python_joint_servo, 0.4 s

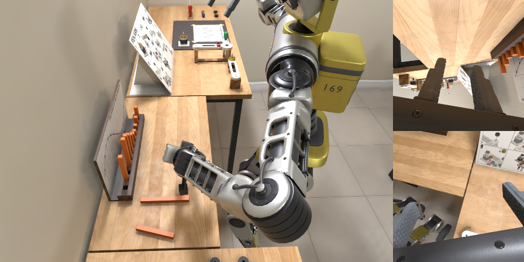R joints 42 63 11 129 -76 111 -172, 335 -279 377, 41 41 -82, 71 -70 1, 110. L joints 83 93 -120 129 -66 19 -84, 323 225 105, 37 -68 -63, 92 21 31, 34. Torso joints 439. Base. Camera 101 781 769, 21 -69 -69, -96 -29 0
right.servo_j([0.730, 1.092, 0.193, 2.245, -1.324, 1.939, -3.002])
right.gripper.move(0.110)
left.servo_j([1.445, 1.627, -2.099, 2.255, -1.145, 0.331, -1.474])
left.gripper.move(0.034)
torso.move(0.439)
base.move(0.000, 0.000, 0.000)

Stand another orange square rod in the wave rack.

right.servo_j([0.702, 1.084, 0.211, 2.253, -1.334, 1.939, -3.008])
left.servo_j([1.280, 1.751, -2.021, 2.224, -0.806, 0.023, -1.382])
torso.move(0.443)
